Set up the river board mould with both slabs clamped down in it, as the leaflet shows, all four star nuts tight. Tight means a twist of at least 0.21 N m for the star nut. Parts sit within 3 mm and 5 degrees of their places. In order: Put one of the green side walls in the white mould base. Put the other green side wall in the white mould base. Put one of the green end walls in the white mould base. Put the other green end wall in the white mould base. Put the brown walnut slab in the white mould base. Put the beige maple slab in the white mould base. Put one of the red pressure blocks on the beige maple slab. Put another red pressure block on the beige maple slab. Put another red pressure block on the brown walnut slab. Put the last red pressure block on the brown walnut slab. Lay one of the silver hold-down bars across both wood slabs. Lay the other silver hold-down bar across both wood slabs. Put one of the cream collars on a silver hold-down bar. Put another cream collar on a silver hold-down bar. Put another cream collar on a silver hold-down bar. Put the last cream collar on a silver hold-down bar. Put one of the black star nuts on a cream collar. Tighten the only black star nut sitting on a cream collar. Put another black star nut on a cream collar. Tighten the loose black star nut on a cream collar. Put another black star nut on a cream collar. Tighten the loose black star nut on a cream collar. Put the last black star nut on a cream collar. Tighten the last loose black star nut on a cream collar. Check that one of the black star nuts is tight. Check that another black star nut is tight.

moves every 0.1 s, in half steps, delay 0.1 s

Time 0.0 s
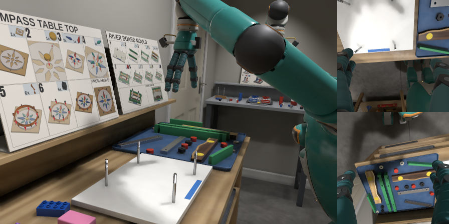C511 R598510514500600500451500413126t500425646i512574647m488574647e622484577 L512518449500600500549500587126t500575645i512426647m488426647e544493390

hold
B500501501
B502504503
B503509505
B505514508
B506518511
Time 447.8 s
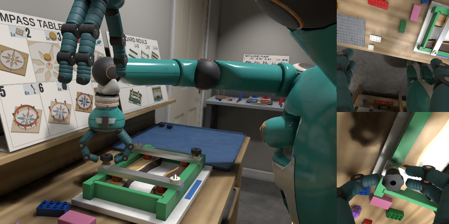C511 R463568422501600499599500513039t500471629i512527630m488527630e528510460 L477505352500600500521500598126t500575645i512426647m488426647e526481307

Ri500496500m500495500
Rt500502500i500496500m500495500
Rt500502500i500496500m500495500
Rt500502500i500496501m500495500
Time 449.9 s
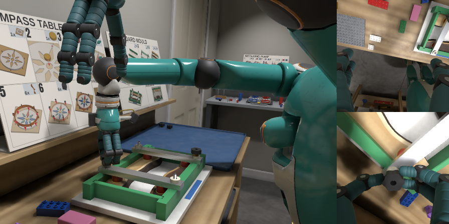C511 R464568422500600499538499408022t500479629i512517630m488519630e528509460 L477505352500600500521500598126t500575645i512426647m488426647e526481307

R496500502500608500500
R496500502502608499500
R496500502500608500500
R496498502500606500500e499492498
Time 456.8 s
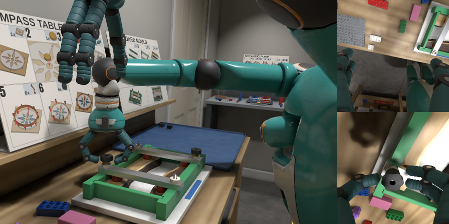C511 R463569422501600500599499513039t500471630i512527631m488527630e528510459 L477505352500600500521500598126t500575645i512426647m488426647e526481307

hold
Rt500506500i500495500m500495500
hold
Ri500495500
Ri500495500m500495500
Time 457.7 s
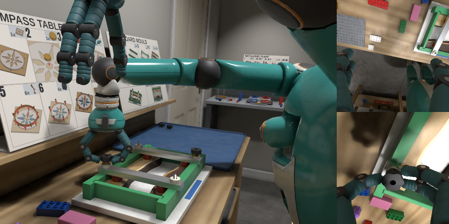C511 R464568422501600500599499513028t500474630i512519631m488519631e528509459 L477505352500600500521500598126t500575645i512426647m488426647e526481307

Rt500502500i500499500m500499500
Rt500505499i500498499m500498499
Rt500508497i500497498m500495498
Rt500508496i500495497m500494497
Rt500505498i500496498m500495498
Ri500495498m500494498
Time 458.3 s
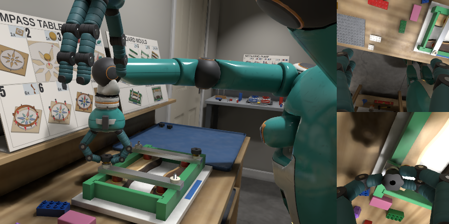C511 R463569422501600500599499513023t500477629i512517630m488518630e528509459 L477505352500600500521500598126t500575645i512426647m488426647e526481307

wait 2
R500500500500524500500t500505498
R499500498500552500500
R499500498500578500500
R497500499500598500500
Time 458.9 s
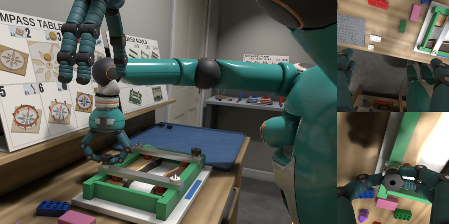C511 R464569422501600500600499494023t500477629i512517630m488518631e528510459 L477505352500600500521500598126t500575645i512426647m488426647e526481307

R498500501500606500500t500506498m500494498
R498500501500606500500i500494497m500493497e500494500
R498500501500606500500t500507497
R498498501502606499500
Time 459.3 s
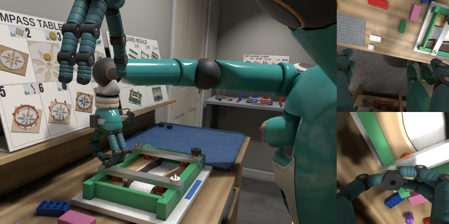C511 R464569422501600499567499426023t500478629i512517630m488518631e528509459 L477505352500600500521500598126t500575645i512426647m488426647e526481307

R496500502500608500500
R496498502500608500500
R499498503500608500500
R498498501502608499500e501492497
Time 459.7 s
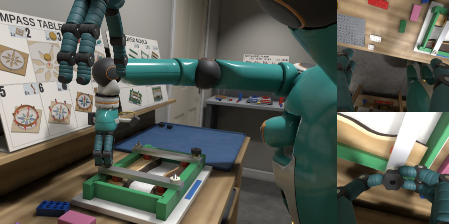C511 R464569422500600499492499400023t500478629i512517630m488518631e528510459 L477505352500600500521500598126t500575645i512426647m488426647e526481307

R498498501502608499500
R499498503500608500500
R499498503500606500500
R499500503500606500500
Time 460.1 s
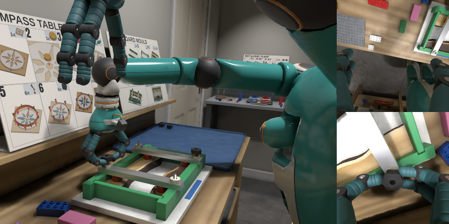C511 R464569422500600500422500438023t500478629i512517630m488518631e528509459 L477505351500600500521500598126t500575645i512426647m488426647e526482307

R499500503500606500500e503494496
R501498502500608500500
R501498502502608499500
R501500502500606500500
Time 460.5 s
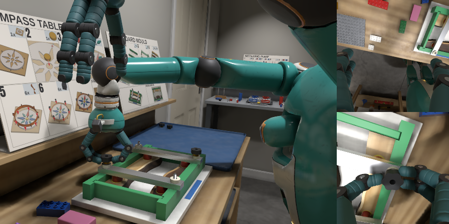C511 R463569422500600500401500514023t500478629i512517630m488518631e528508459 L477505351500600500521500598126t500575645i512426647m488426647e526481307

R501498502500606500500
R501498502500608500500e499494503
R501498502500608500500
R501498502500606500500
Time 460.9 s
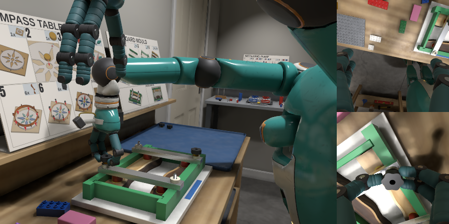C511 R463569422500600500443500582023t500478629i512517630m488518631e528508459 L476505352500600500521500598126t500575645i512426647m488426647e526481307

R501498502500606500500
R500498500500602500500
R500498500500586500500e502492495
R500498500500564500500
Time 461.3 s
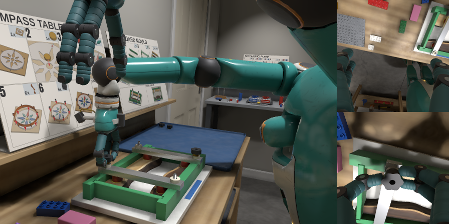C511 R463569422500600500519500598023t500478629i512516630m488518631e528508459 L477505352500600500521500598126t500575645i512426647m488426647e526481307

R500498500500536500500t500506497i500496498
Rt500505498i500497499m500495498
hold
hold
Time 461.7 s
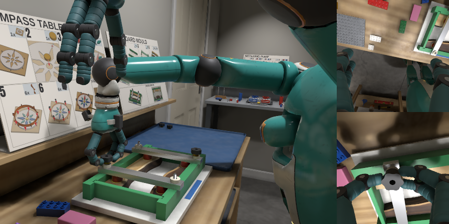C511 R463569422500600500548500588023t500477630i512516630m488518631e529507459 L477505352500600500521500598126t500575645i512426647m488426647e526481307

hold
Rt500504498i500497499m500496498
Rt500501499i500499499m500498499
Rt500499500i500501500m500501500
Rt500498500i500502500m500502500
Rt500497500i500503500m500503500
Rt500496500i500505500m500504500
Rt500493500i500509500m500508500
Rt500497500
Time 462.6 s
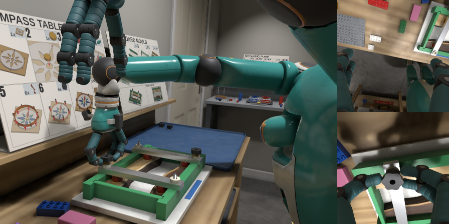C511 R463568422500600500548500588030t500474630i512520631m488521631e529507459 L477505352500600500521500598126t500575645i512426647m488426647e526481307

hold
hold
hold
hold
hold
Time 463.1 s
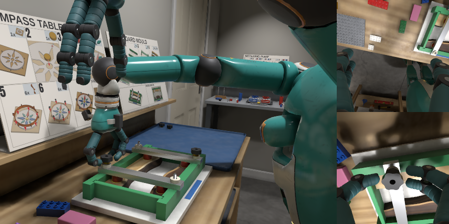C511 R463568422500600500548500588040t500471630i512528631m488528631e529507459 L477505352500600500521500598126t500575645i512426647m488426647e526481307

R500502500500492500500
R501502502500482500500
R500500500500466500500
R500500500500448500500
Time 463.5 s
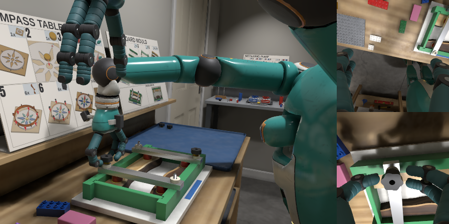C511 R463569422500600500539500592040t500471630i512528631m488528631e528507459 L477505352500600500521500598126t500575645i512426647m488426647e526481307

R500500500500424500500
R500500500500404500500
R500498500500398500500
R500498500500396500500e498496501
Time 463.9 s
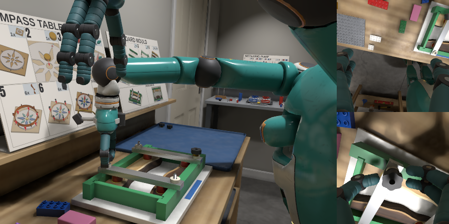C511 R463569422500600500477500597040t500471630i512528631m488528631e528508459 L477505352500600500521500598126t500575645i512426647m488426647e526481307

R500500500500396500500
R500500500500394500500
R500498500498394501500
R500502500500396500500
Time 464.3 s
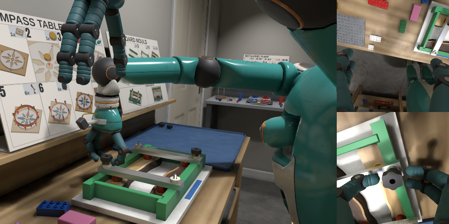C511 R463568422500600500414500551040t500471630i512528631m488528631e528508459 L477505352500600500521500598126t500575645i512426647m488426647e526481307

R500502500500396500500e502498495
R499502498500394500500
R500498500500396500500
R502502499499394498500
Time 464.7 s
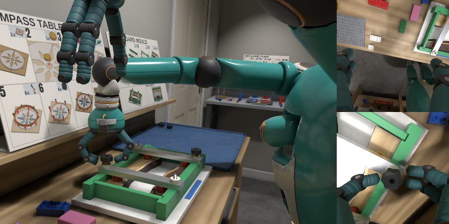C511 R463569422500600500404500474040t500471630i512528631m488528631e528508459 L477505352500600500521500598126t500575645i512426647m488426647e526481307

R498500501500396500500
R500502500500396500500
R500500500500394500500e498496505
R500500500498394501500
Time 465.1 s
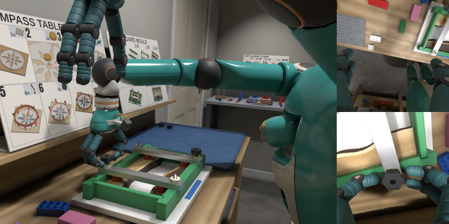C511 R464569422500600500452500412040t500471630i512528631m488528631e528510459 L477505352500600500521500598126t500575645i512426647m488426647e526481307

R501498502498394501500
R501496502500396500500
R500500500500396500500e503500492
R499502498500394500500
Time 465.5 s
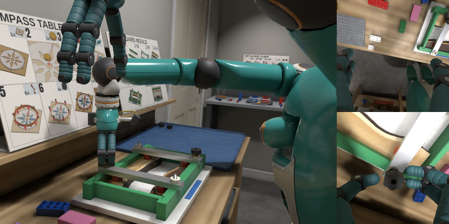C511 R464569422500600499530499404040t500471630i512528631m488528631e528509460 L477505352500600500521500598126t500575645i512426647m488426647e526482307

R499500498500394500500
R502504499500396500500
R500500500500396500500
R499498503500400500500
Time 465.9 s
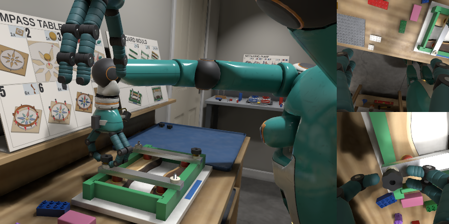C511 R464569422501600500590499455040t500471630i512528631m488528631e528510459 L477505352500600500521500598126t500575645i512426647m488426647e526481307

R500500500498414501500e501494502
R500500500498436501500
R500498500500466500500
R500502500500490500500
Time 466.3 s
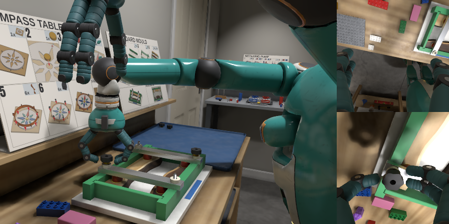C511 R464569422501600499599499511040t500471630i512528631m488528631e528509459 L477505352500600500521500598126t500575645i512426647m488426647e526481307

hold
hold
Rt500507500i500495500m500495500
Rt500508500
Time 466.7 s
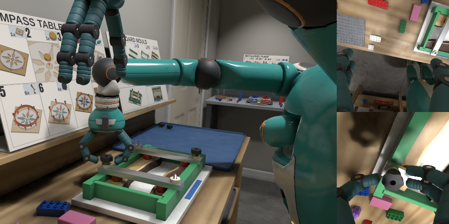C511 R463569422501600499599499513040t500471630i512528631m488528631e528510459 L477505352500600500521500598126t500575645i512426647m488426647e526481307

Ri500495500m500494500
Rt500503500i500495500m500494500
Rt500496500i500495500m500494500
Ri500495500m500494500
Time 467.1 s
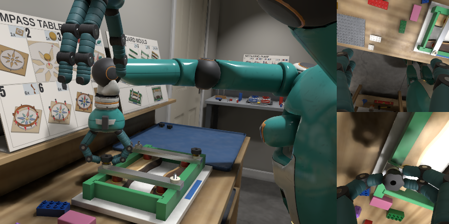C511 R463569422501600499599500513027t500478630i512522631m488521631e528510459 L477505352500600500521500598126t500575645i512426647m488426647e526481307

Ri500495499m500494499
Ri500495499m500500499
Ri500495500
Rt500504499i500499500m500497499
Rt500507498i500497498m500494498
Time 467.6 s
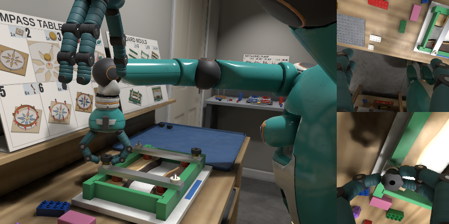C511 R464569422501600499599499513028t500473630i512517631m488519631e528510459 L477505352500600500521500598126t500575645i512426647m488426647e526481307

Rt500510497i500495497m500492497
Rt500508497
Ri500494497m500492497
Rt500507497
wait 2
R500500500500524500500
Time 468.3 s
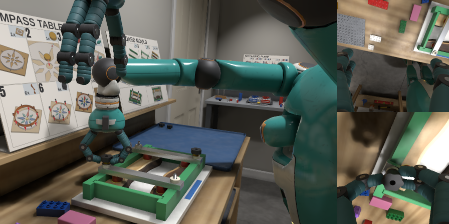C511 R464569422501600499599500513022t500478629i512516630m488517631e528510459 L477505352500600500521500598126t500575645i512426647m488426647e526481307

R500500500500554500500
R498500501502578499500
R498500501502596499500
R500500500500604500500
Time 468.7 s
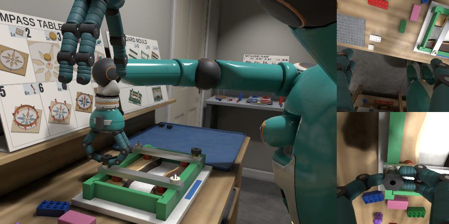C511 R464569422501600500595499468022t500478629i512516630m488517631e528510459 L477505352500600500521500598126t500575645i512426647m488426647e526481307

R500500500500608500500e498494505
R498500501500608500500
R498500501500606500500
R498500501500606500500
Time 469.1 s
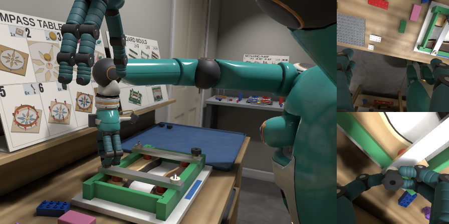C511 R464569422500600499541500409022t500478629i512516630m488517631e528509460 L477505352500600500521500598126t500575645i512426647m488426647e526481307

R498500501502606499500
R498498501502606499500e502494495
R499498503500606500500
R499500503500608500500
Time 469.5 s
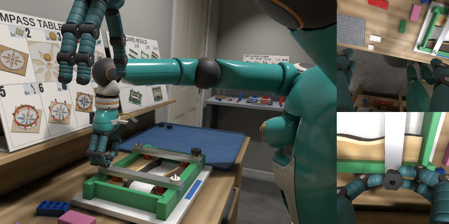C511 R464569422500600500462500407022t500478629i512516630m488517631e528509459 L477505352500600500521500598126t500575645i512426647m488426647e526481307

R499500503500608500500
R499500503500606500500e502494499
R499500503500608500500
R500498504500606500500
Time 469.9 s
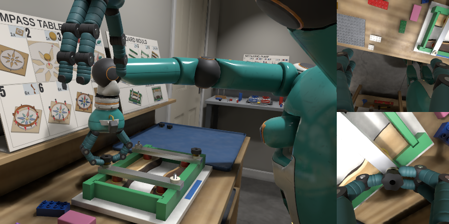C511 R463569422500600500407500464022t500478629i512516630m488517631e528509459 L477505351500600500521500598126t500575645i512426647m488426647e526481307

R502498504499606498500
R502498504499606498500
R501498502500608500500e502494499
R501498502500608500500
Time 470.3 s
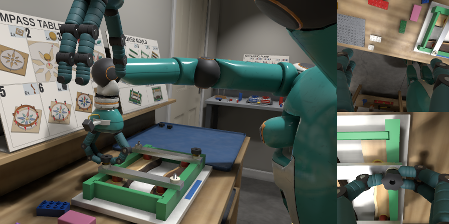C511 R463569422500600500410500543022t500478629i512516630m488517631e528509459 L476505351500600500521500598126t500575645i512426647m488426647e526481307

R501498502500608500500
R501498502500606500500
R501498502502606499500i500495498m500492495
R501498502500606500500e501492497
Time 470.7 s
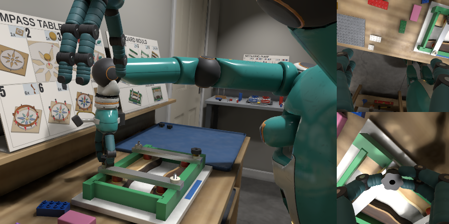C511 R463569422500600500470500595022t500478630i512516630m488517631e528508459 L476505352500600500521500598126t500575645i512426647m488426647e526481307

R500498500500604500500
R500498500500588500500
R500498500500564500500
R500498500500534500500
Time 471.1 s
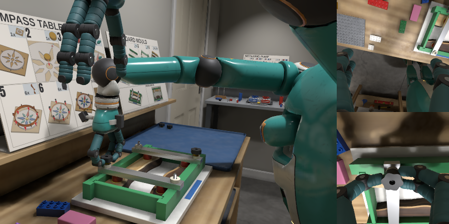C511 R463569422500600500539500592022t500478630i512516631m488517631e529508458 L477505352500600500521500598126t500575645i512426647m488426647e526481307

hold
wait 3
R500496500
hold
hold
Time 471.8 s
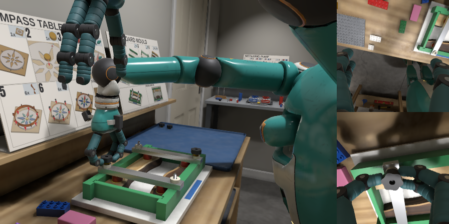C511 R463569422500600500548500588022t500478630i512516631m488517631e529508459 L477505352500600500521500598126t500575645i512426647m488426647e526481307

Rt500506497i500496499m500494497
Rt500502499i500499500m500498499
Rt500499500i500501500m500501500
Rt500498500i500502500m500502500
Rt500497499i500503499m500503499
Rt500496500i500504499m500504499
Rt500493500i500509499m500509499
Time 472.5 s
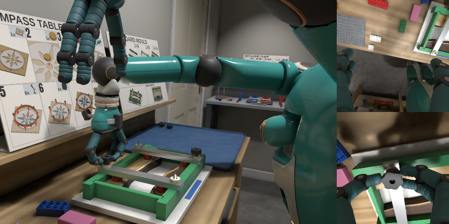C511 R463568422500600500548500588028t500475629i512519631m488520631e529507458 L477505352500600500521500598126t500575645i512426647m488426647e526481307

Rt500496500
Rt500499500m500505500
Ri500503500
hold
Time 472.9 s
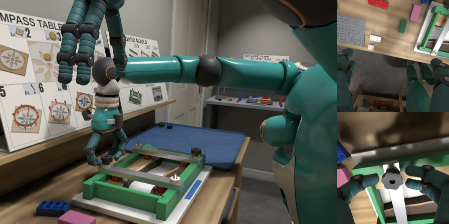C511 R463568422500600500548500588039t500471630i512527630m488527630e529508458 L477505352500600500521500598126t500575645i512426647m488426647e526481307

hold
hold
R500498500500492500500
R500498500500482500500
R500500500500466500500
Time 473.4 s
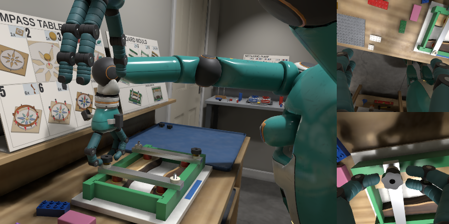C511 R463568422500600500544500590039t500471630i512527630m488527630e529508458 L477505352500600500521500598126t500575645i512426647m488426647e526481307

R500502500500446500500
R500500500500422500500e499496503
R500498500500402500500
R499498498500394500500
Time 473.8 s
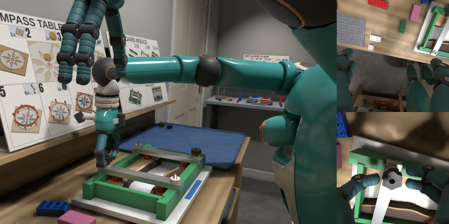C511 R463568422500600500497500600039t500471630i512527630m488527630e529508458 L477505352500600500521500598126t500575645i512426647m488426647e526481307

R499500498498392501500
R502502499500392500500
R501500502500394500500
R500500500500394500500e499498498
